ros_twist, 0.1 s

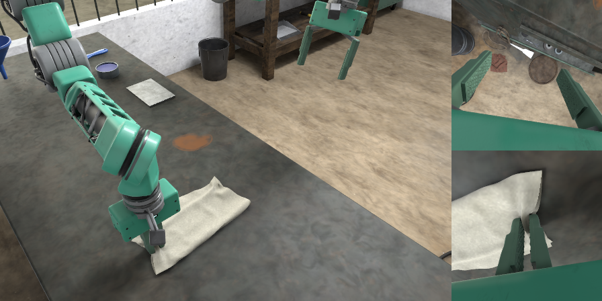R 511 -285 -3, 1 2 -100, -3 -100 -2, 10. L 455 242 181, 4 -34 -94, -99 -16 1, 100. Camera 942 -463 606, -59 49 -64, 65 76 -1

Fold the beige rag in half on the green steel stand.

right_twist: {linear: {x: -0.004, y: 0.009, z: -0.008}, angular: {x: 0.00, y: 0.00, z: 0.00}}
right_gripper: {position: 0.008}
left_twist: {linear: {x: 0.000, y: 0.000, z: 0.000}, angular: {x: 0.00, y: 0.00, z: 0.00}}
left_gripper: {position: 0.100}
